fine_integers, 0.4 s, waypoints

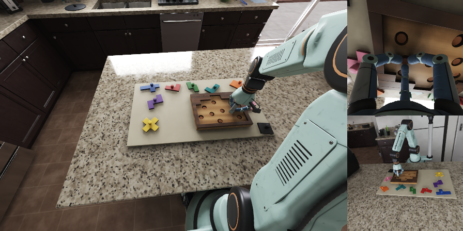R 374 -155 39, 0 0 -100, 37 93 0, 13, tips 0 -15 133, 13 7 132, -13 7 132. Base. Camera 44 202 554, 54 -6 -84, -11 -99 0
37351,-15515,3932,5906,30837,-1,1334,0,-1484,13256,1256,728,13193,-1295,688,13242,0,0,0

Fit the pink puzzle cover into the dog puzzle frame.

37437,-15674,4973,5904,30832,-2,2720,0,-2149,13253,1799,1064,13191,-1840,1022,13233,-1,5,2
